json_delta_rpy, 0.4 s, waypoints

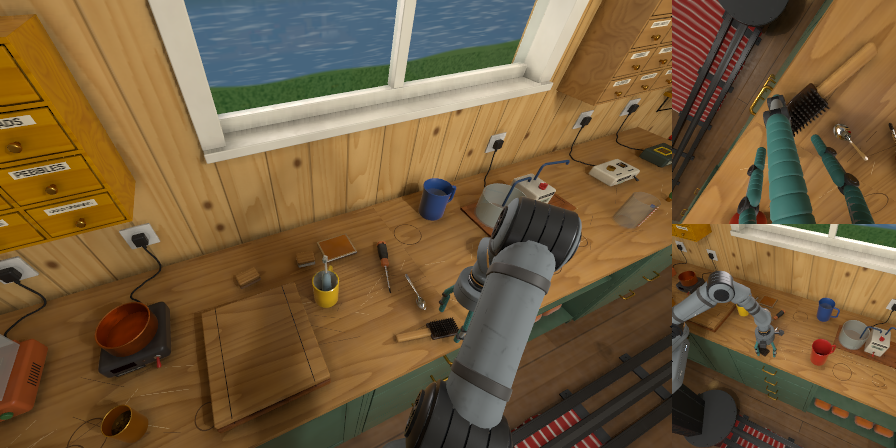R 532 148 37, 0 -1 -100, -71 70 0, 92. Base. Camera 7 214 838, 58 39 -71, 56 -83 0

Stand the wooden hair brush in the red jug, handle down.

{"arm": {"position": {"x": 0.0, "y": 0.1, "z": -14.5}, "rotation": {"roll": 0.2, "pitch": -0.5, "yaw": 0.0}}, "base": {"forward": 0.1, "left": -0.1, "turn_left": 0.0}}
